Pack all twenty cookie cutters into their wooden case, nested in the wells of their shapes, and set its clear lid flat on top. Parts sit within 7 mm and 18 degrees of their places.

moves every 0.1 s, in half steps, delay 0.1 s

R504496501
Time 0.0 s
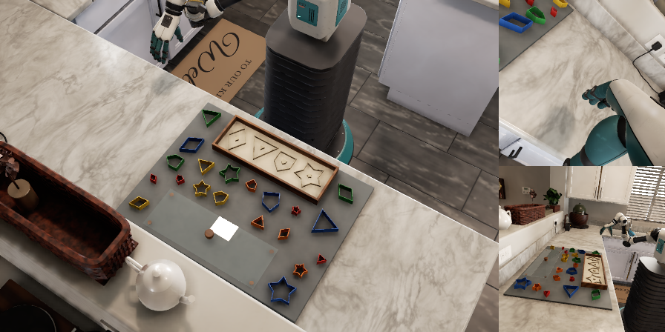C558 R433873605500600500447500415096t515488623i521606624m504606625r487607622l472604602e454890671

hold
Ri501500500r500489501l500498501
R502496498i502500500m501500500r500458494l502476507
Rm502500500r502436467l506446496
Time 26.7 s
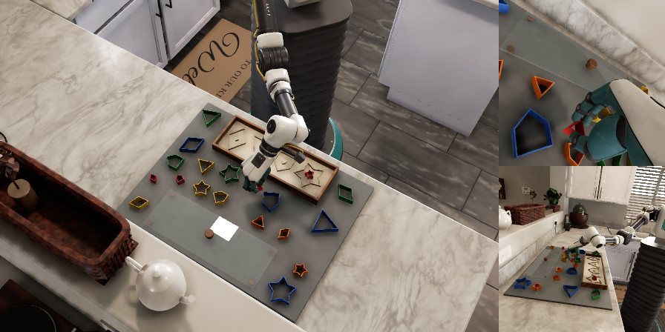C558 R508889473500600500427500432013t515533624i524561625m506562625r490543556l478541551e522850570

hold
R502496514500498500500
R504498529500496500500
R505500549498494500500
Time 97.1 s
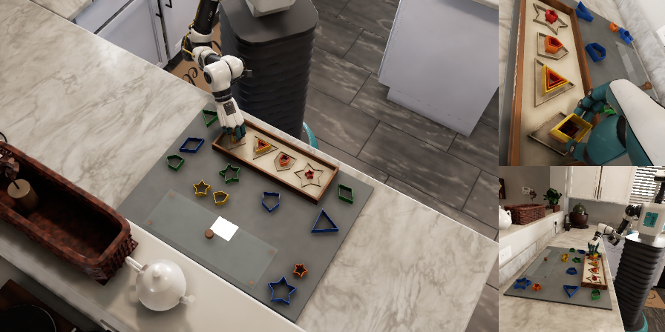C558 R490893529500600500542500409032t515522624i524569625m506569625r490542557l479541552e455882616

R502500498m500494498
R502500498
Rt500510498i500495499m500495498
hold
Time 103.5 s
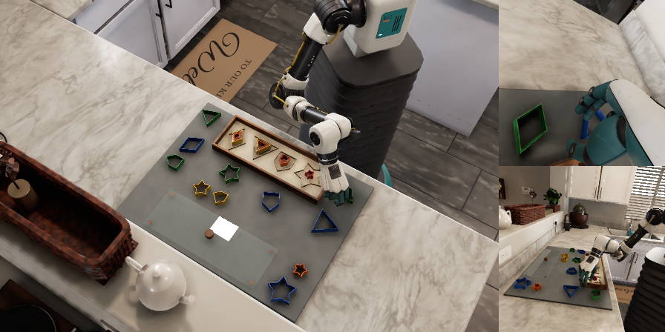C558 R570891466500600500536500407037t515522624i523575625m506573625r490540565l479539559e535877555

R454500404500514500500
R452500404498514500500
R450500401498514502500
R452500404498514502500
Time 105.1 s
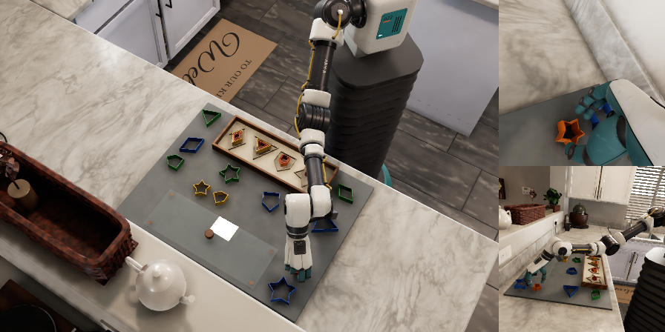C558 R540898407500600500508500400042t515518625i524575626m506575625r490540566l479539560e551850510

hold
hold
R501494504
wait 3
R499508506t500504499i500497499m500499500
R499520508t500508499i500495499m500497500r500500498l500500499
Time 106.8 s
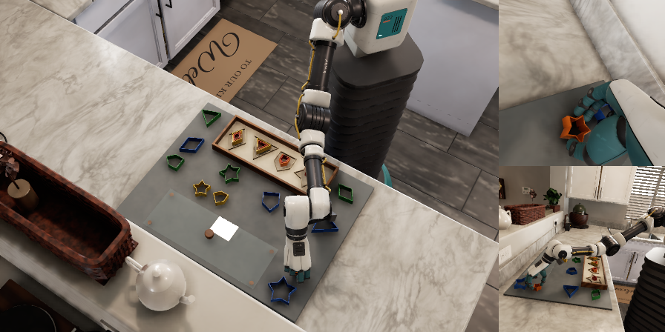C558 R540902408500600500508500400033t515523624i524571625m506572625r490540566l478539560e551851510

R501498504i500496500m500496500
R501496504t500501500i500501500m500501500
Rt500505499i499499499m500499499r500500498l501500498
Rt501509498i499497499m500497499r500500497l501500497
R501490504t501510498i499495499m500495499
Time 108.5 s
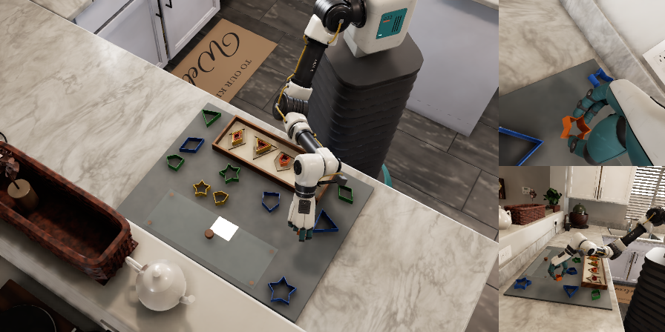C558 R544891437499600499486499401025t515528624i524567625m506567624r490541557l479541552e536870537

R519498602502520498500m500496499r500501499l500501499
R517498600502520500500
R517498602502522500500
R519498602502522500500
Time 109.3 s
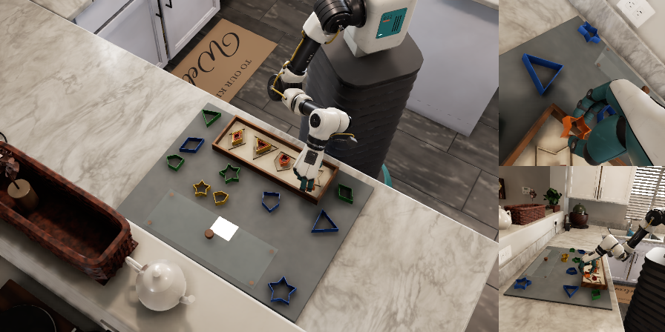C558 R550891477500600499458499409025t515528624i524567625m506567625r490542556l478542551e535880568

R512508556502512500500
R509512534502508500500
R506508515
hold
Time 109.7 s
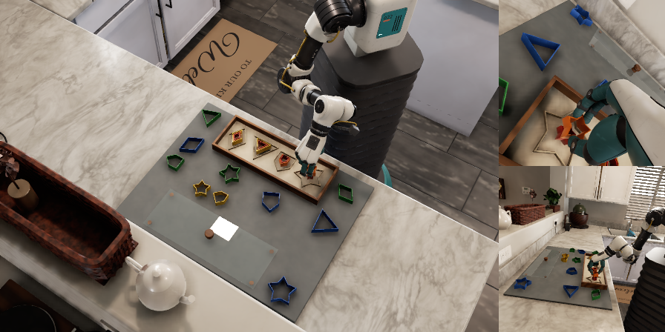C558 R552893492500600500449500414025t515528624i524567625m506567625r490542556l478542551e543883579

hold
hold
hold
R504498499
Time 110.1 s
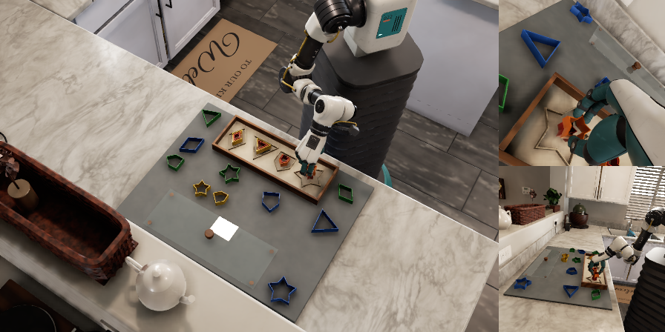C558 R552893492500600500448500414025t515528624i524567625m506567625r490542556l478542551e544883580

R505500497
R505500497
hold
Rt502510498r499501500
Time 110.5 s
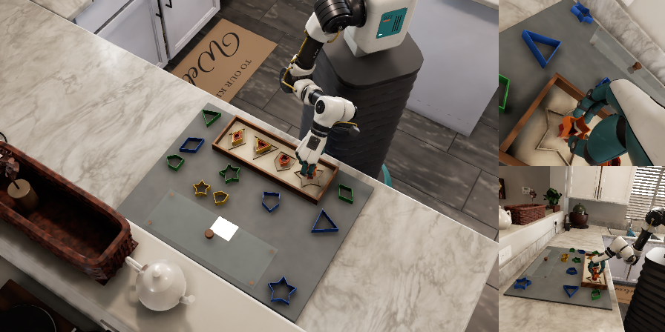C558 R553894492500600500448500414025t515528624i524567625m506567625r490542556l478542551e544884580

hold
hold
R502504500
R502512500498502498500
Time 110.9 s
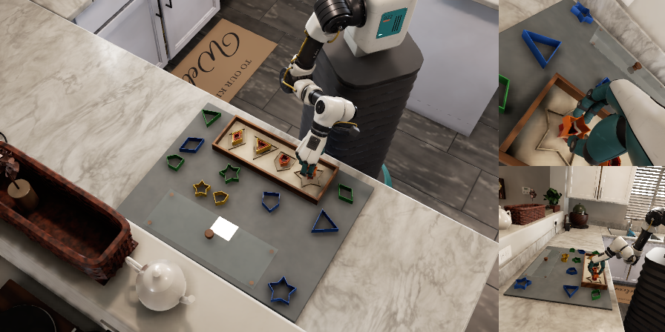C558 R553894492500600500448500414025t516528624i524567625m506567625r489543556l478542551e544884580

R502518500498506498500
R502518500500506500500
R504520501
R502520500
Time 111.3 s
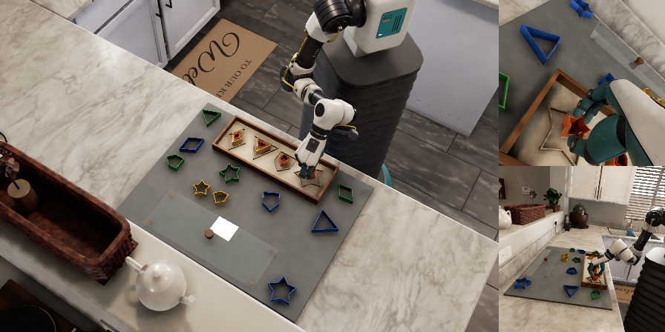C558 R553897492501600500446500416025t516528624i524567625m506567625r489543556l478542551e545884582

R502512498
R502504500
hold
hold
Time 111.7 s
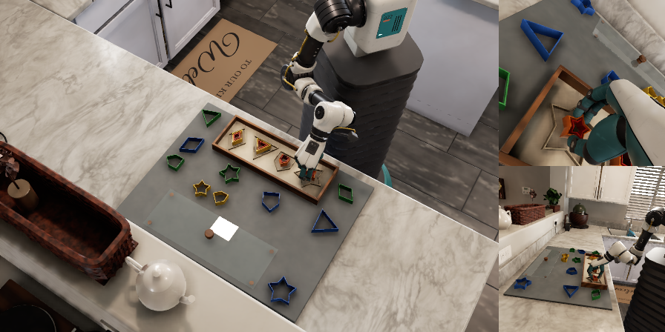C558 R553900492501600500446500416025t516528624i524567625m506567625r489543556l478542551e546884583

hold
Rt500505499i499497500m500498500
R502496498t500501500i500499500m500499500
Rt500498500i500502500m500502500
Rt500496500i500504500m500504500
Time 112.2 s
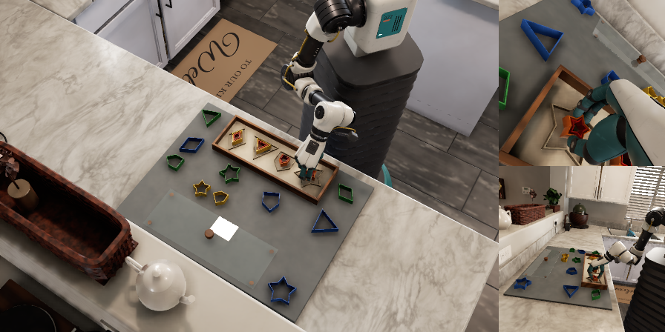C558 R553900492501600500446500416026t516527624i524568625m506568625r489543556l478542551e546884583

R504496501t500490500i500510500m500510500r500499502l500499501
R504492501t500484500i500516500m500516500r501497503l500498504
R504476501t500487500i500511500m500511500r500498506l501497504
R502462498t500493500r500499504l501499505
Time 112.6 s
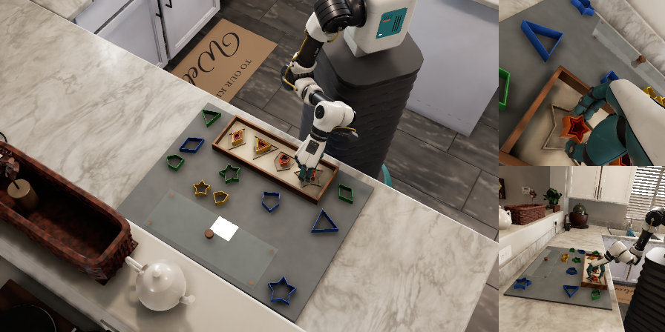C558 R553899492501600500446500416045t516518624i524578626m506578625r490541558l478541552e546884583

R507462497500492502500i499500500r500500503
R511472494500482502500r500500502l500500503
R520484489500466502500r500500502
R525494484500452500500r500500502l500500502
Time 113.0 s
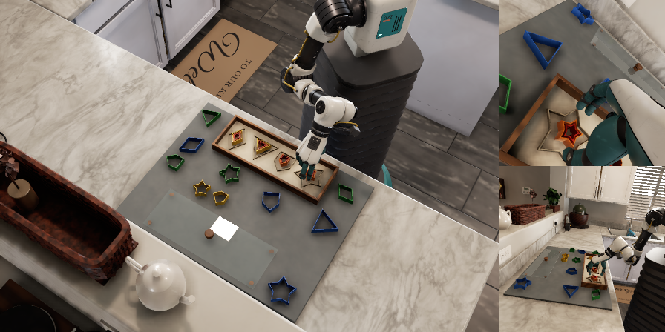C558 R553894492500600500449500414057t516511624i524583625m506583625r490540562l478540557e545884580

R531498482500440500500r500500502
R533498481500432500500r500500502l501500501
R537498479500428500500
R538498477500428498500r500500501
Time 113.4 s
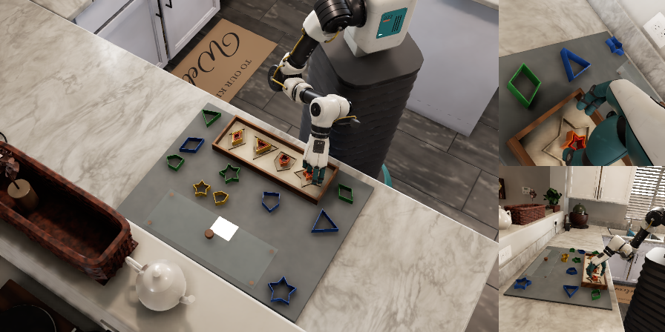C558 R558893488499600500483500402057t516511624i523583625m506583625r490540565l478540559e532879578

R540498478500428498500
R538498477500428498500
R538498475500428498500
R538498475500428498500
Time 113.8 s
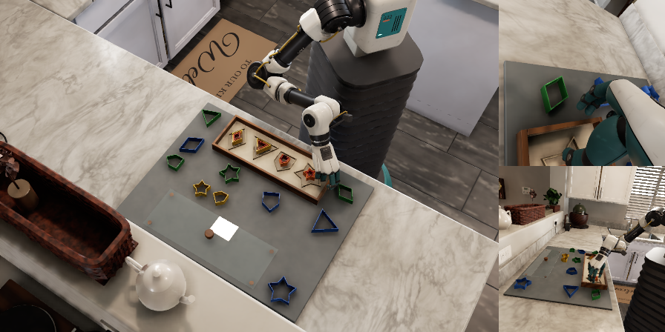C558 R565893484499600500533500406057t516511624i523583625m506583625r490540566l479539559e515868570

R538498477500428498500
R538498477500428500500
R538498475500428500500
R538498475500430498500
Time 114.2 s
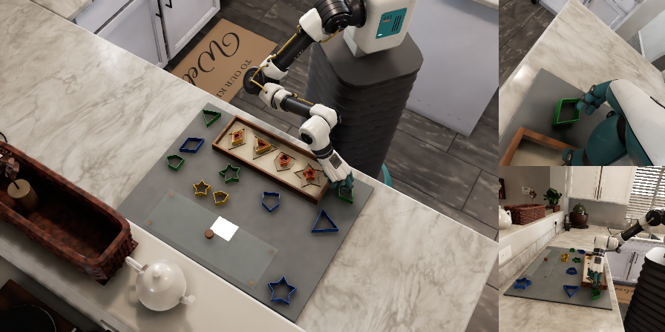C558 R573893479499600500580501440057t516511624i523583625m506583625r490540566l479539559e514865558

R534498479500436498500
R529500482500444500500
R522508489500458500500
R515514494500472500500
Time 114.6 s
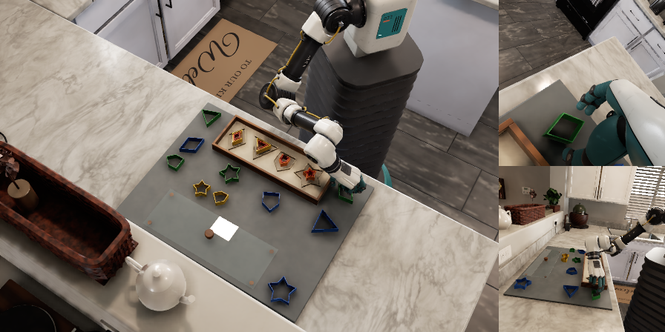C558 R579893474500600500598500482057t516511624i523583625m506583625r490540566l479539559e528870546

R508520499500486500500
R502520500
R500512502
R502502502
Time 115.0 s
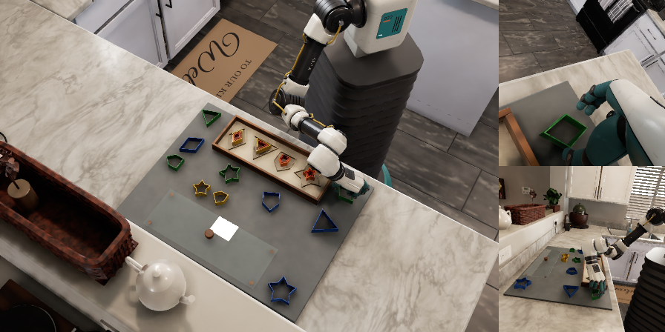C558 R581897473500600500600500495057t516511624i523583625m506583625r490540566l479539559e534872543

hold
hold
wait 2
R500496502
hold
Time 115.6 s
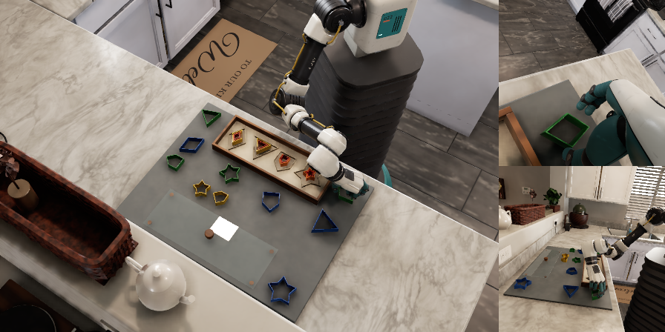C558 R581898473500600500600500495057t516511624i523583625m506583625r490540566l479539559e534872544

hold
hold
R504512503t499505500i500495500m501495500
R504524503
R502522502i500495500m500495500
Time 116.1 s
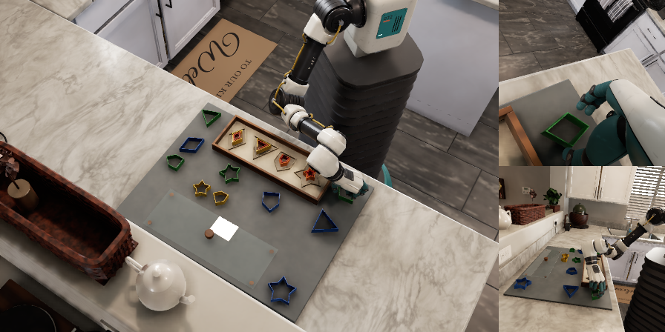C558 R581899473500600500600500495056t515512624i523582626m506582625r490540566l479539559e534872544

R500512502t500504500i500495500m500495500
Rt500504500i500495500m500495500
Rt500504500i500495500m500495500
Rt501500500i500495500m500495500
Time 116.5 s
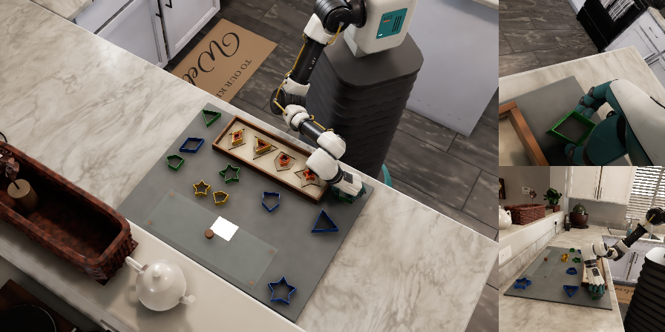C558 R581903474500600500600500495043t515517624i523575626m506576625r490540566l479539559e535873545

Rt500502500i500499500m500499500
Rt501507499i500498499m500498499r500500499l500500499
R502486500t501513498i500497499m500498499r500500497l500500497
R502466500t501513498i500495499m500496499
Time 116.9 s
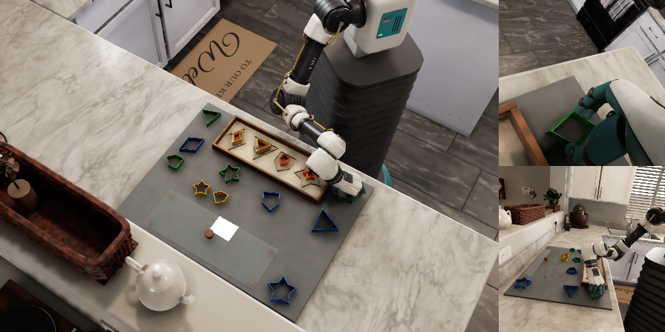C558 R581902474500600500600500495041t515518625i524573625m507574625r490540565l479539559e535873545

R502442500t500512498i499493499m500494499r500500497
R502428502r500500497l501501498
R502436502l501501498
R502466502r500500497l501501498
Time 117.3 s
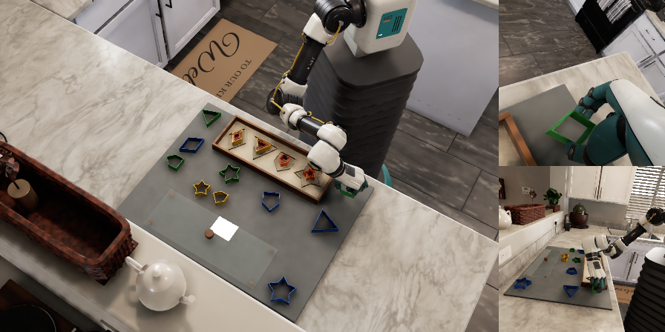C558 R581891474500600500600500495040t515519624i523573625m507574625r490540561l479540556e532870542

Rr500501497l500500498
hold
Rr500501497l500500498
hold
B500499494
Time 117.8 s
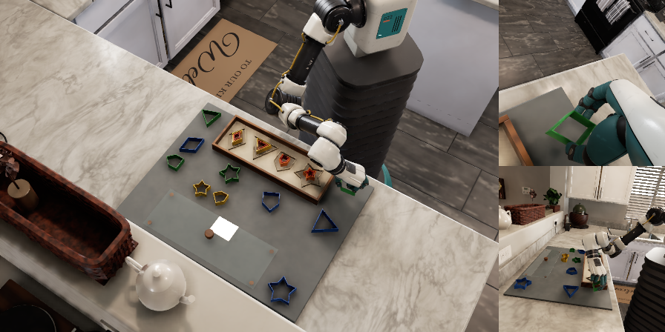C558 R581889474500600500600500495040t515519624i523573625m507574625r490541557l479540553e531869541

Rr500501499l500501499 B499498482
B498498469
B497497458
Rm499494498r499501499 B497495447
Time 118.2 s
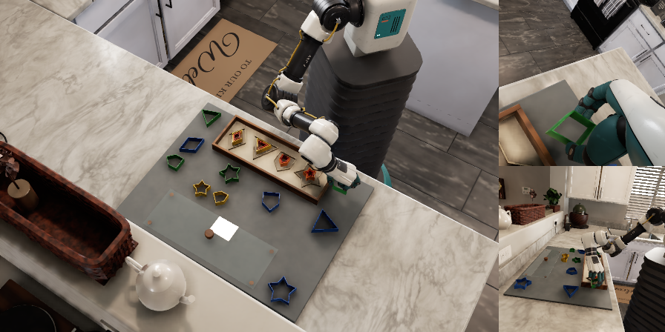C558 R575889475500600500599500490040t515519624i523573625m507574625r490542556l478541551e528869545

B496494438
B496494431
B495494424
B495494421
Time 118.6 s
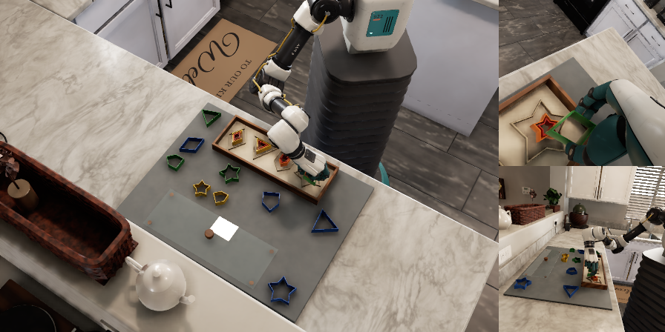C558 R548889486500600500595500470040t515519624i523573625m506573625r490543556l478541551e518869560

B495494421
B496494424
B496494427
B496494432
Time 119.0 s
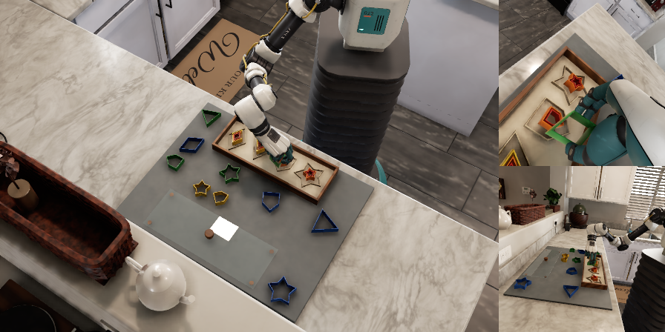C558 R522889504500600500586500449040t515519624i523573625m506573625r490543556l478541551e509869583

B496494439
B497495450
B498497460
B499498471
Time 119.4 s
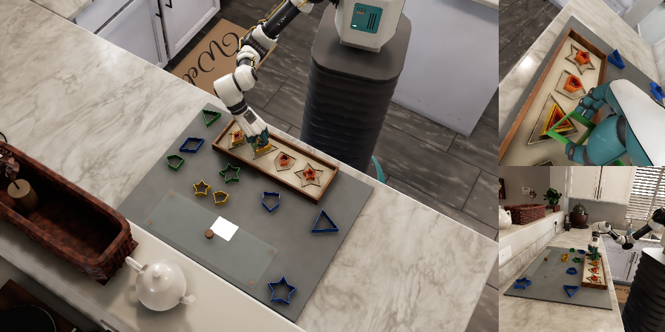C558 R505889521500600500576500435040t515519624i523573625m506573625r490543556l478541551e506869603

B499499485
hold
hold
hold
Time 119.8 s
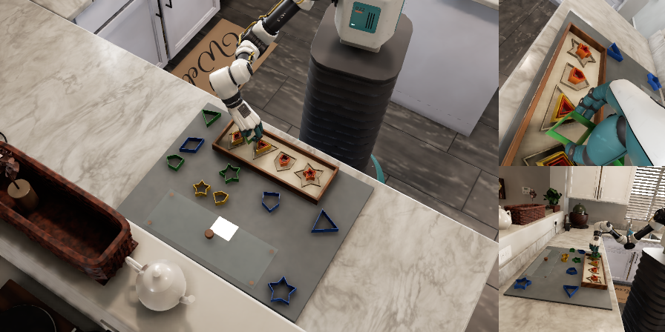C558 R502889525500600500574500432040t515519624i523573625m506573625r490543556l478541551e507869608

hold
hold
R495498503500506500500
R489500506500514500500
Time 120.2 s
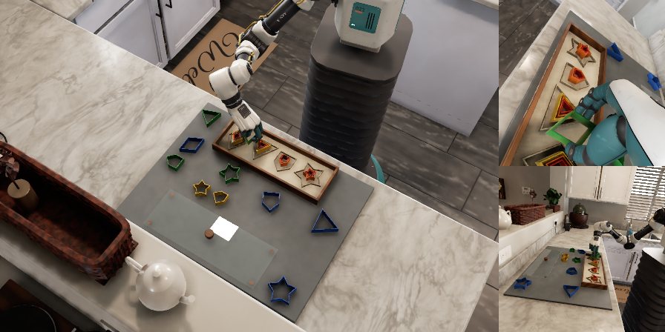C558 R502889525500600500573500432040t515519624i523573625m506573625r490543556l478541551e506869608

R478504511500526500500
R468508513500536502500
R461510516500540500500
R463510515500538500500
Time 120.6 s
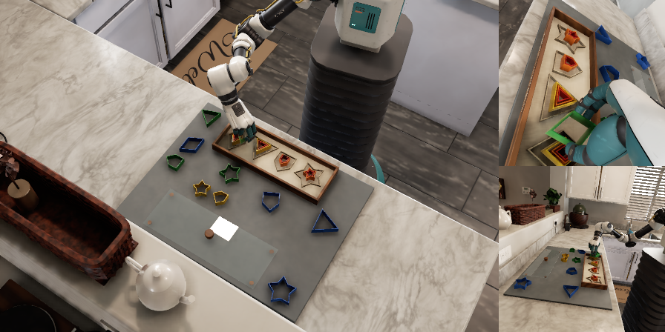C558 R496890527500600500558500419040t515519624i523573625m506573625r490543556l478541551e503866616

R472512512500530500500
R483512508500520502500
R493506503500510502500
hold
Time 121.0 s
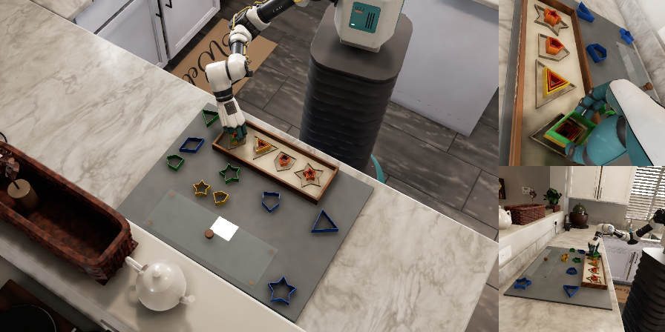C558 R491893529500600500542500409040t515519624i523573625m506573625r490543556l478541551e500863624

hold
R502508500498500500500
R504516501
R504520501
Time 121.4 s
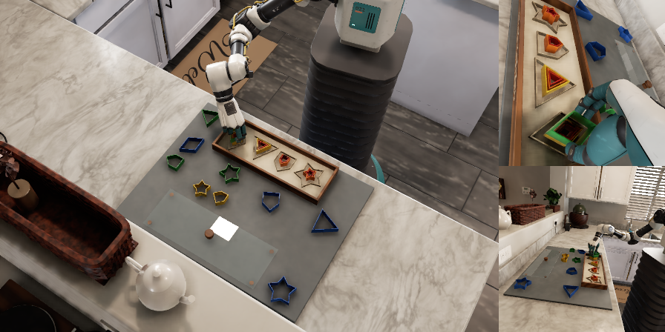C558 R491895529500600499541500409040t515519624i523573625m506573625r490543556l478541551e500863625

R502520498500502502500
R502520498
R502518498
R502512498
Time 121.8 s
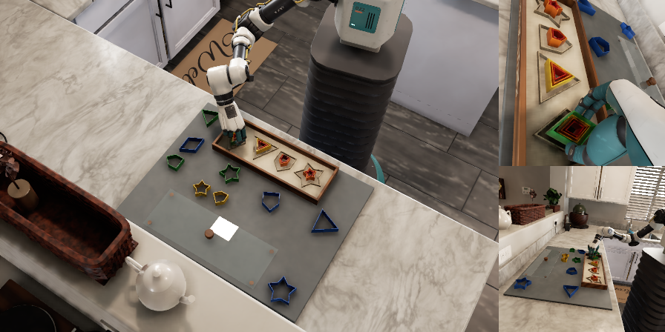C558 R491899529499600499540500408040t515519624i523573625m506573625r490543556l478541551e503865625

hold
hold
R502496500t500509499i500495499m500496499
Rt500503500i500498500m500499500
R502494498t500499500i500501500m500501500
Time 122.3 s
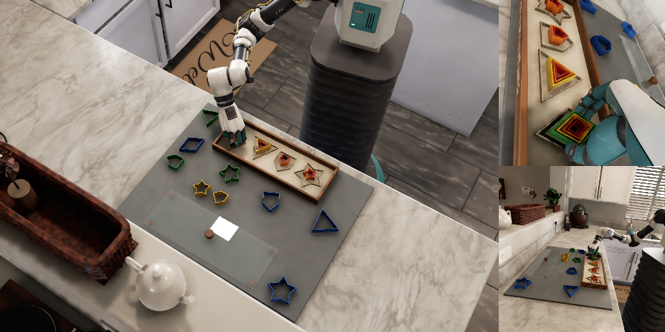C558 R491900529499600499540500408040t515518624i523573625m506573625r490543556l478541551e504866625

R502492498t500497500i500504500m500503500
R502476498t500495500i500505500m500505500
R500460500t500488500i500513500m500513500r500500503l500499502
R490460499500504498500t500491500i500511500m500511500r500499504l501498505
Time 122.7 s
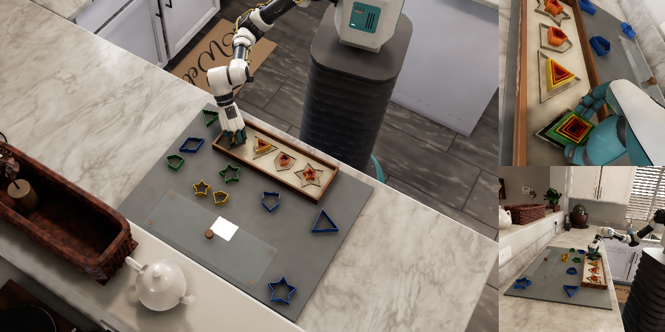C558 R491899529499600499540500408046t515515624i523576625m506576625r490543556l478541551e503865625

R479472495500510498500i500507500m500507500r500498507l500499504
R456484493500518498500r500499504
R441492491500524500500t501500500r500500504l500500502
R423496488500530500500r500500502
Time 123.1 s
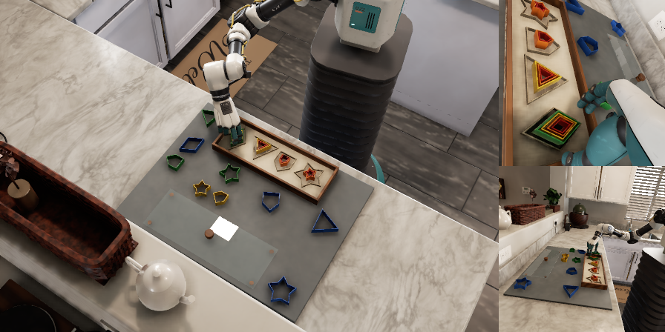C558 R487893529500600499536499407065t514507625i523586626m506587625r490541561l478540555e498861625

R413498487500534500500r500500502
R409498488500536500500r500500502l501500502
R411498489500536502500r500500502
R417500489500532502500
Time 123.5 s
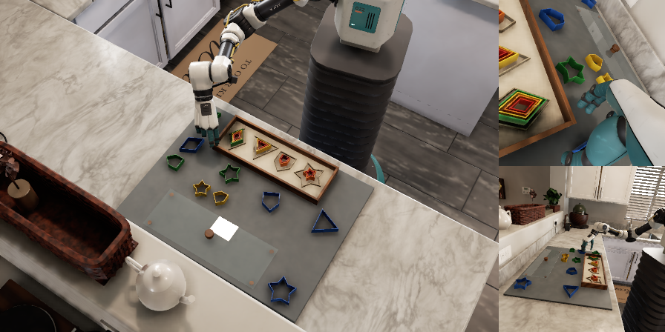C558 R468893526501600500511499401065t515507624i523586626m506587625r490541564l478540557e495858622

R431506490500528502500r500499501l500499501
R451518493502522502500
R468530495502514502500
R486522498500506502500
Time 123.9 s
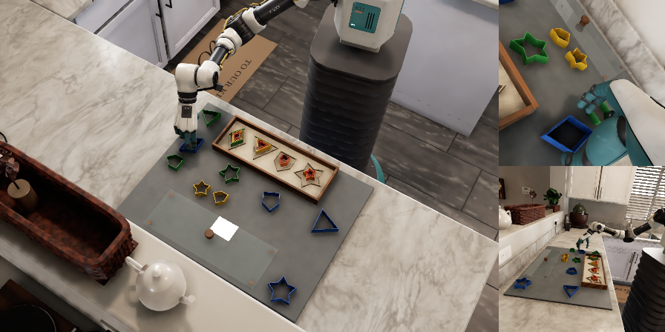C558 R453895524500600500491500400065t515507624i523586626m506587625r490540566l478539559e495859615

R496508499
hold
hold
hold
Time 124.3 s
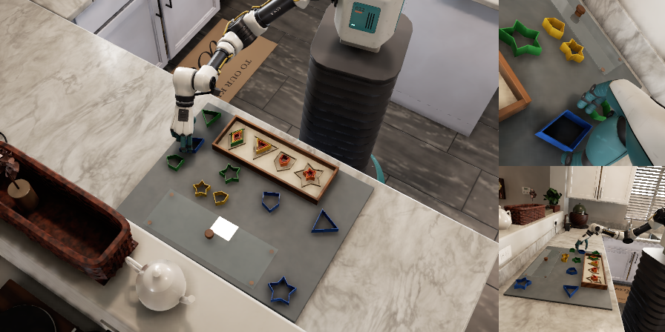C558 R451898524500600500488500401065t515507625i523586626m506587625r490540566l478539559e496860614

R504508501t500505500i500496500m500495500
R504520501
R504520501i500496500m500495500
R504510501t500504500i500495500m500495500
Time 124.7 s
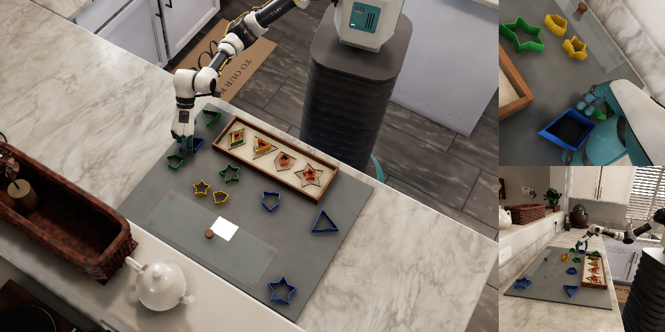C558 R451901524500600500488500401057t515510625i523583626m506582625r490540566l478539559e497861613

R502502500t500504500i500495500m500495500
Rt500504500i500495500m500495500
Rt500504500i500495500m500495500
Rt500499500i500498500m501500500
Rt500504499m500498499r500500499
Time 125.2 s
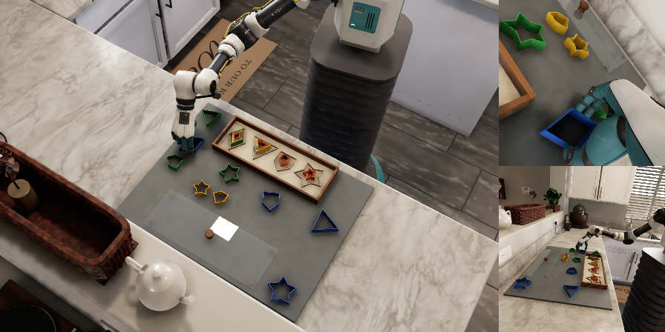C558 R451902524500600500488500401050t515513625i523578626m506578626r490540566l478539559e498862613

R502484500t500510499i500497499m500497499r500500497l501501498
R502462500t500513498i500495499m500495498
R508446501500498500500t500512499m500495499r500500497l501501497
R522446503500494500500t501512499i499494500m500493499r500500497
